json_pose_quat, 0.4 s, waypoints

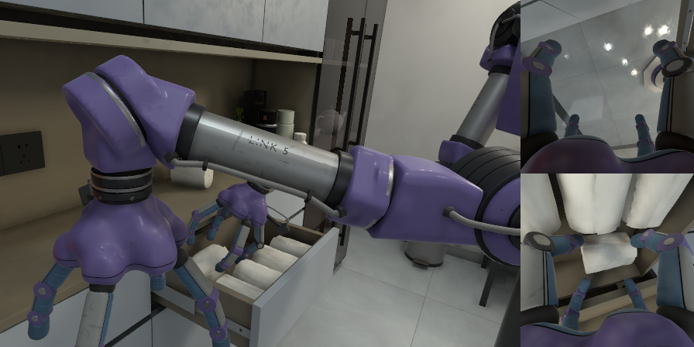R 692 -164 94, 48 12 -87, 82 29 49, 115, tips 0 -68 179, 68 0 179, 0 67 179, -66 0 179. L 736 259 212, 0 0 -100, 0 -100 0, 195, tips 0 110 179, 110 0 179, 0 -110 179, -110 0 179. Camera 591 604 535, 1 -95 -30, -100 -3 7
{"right": {"position": [0.692, -0.164, 0.094], "rotation": [0.166, 0.564, 0.786, 0.193], "gripper": 0.115, "thumb": [0.000, -0.068, 0.179], "index": [0.068, 0.000, 0.179], "middle": [0.000, 0.067, 0.179], "ring": [-0.066, 0.000, 0.179]}, "left": {"position": [0.736, 0.259, 0.212], "rotation": [0.001, -1.000, 0.000, -0.001], "gripper": 0.195, "thumb": [0.000, 0.110, 0.179], "index": [0.110, 0.000, 0.179], "middle": [0.000, -0.110, 0.179], "ring": [-0.110, 0.000, 0.179]}}

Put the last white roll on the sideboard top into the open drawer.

{"right": {"position": [0.684, -0.168, 0.116], "rotation": [0.162, 0.560, 0.789, 0.192], "gripper": 0.126, "thumb": [0.000, -0.075, 0.179], "index": [0.075, 0.000, 0.179], "middle": [0.000, 0.074, 0.179], "ring": [-0.074, 0.000, 0.179]}}
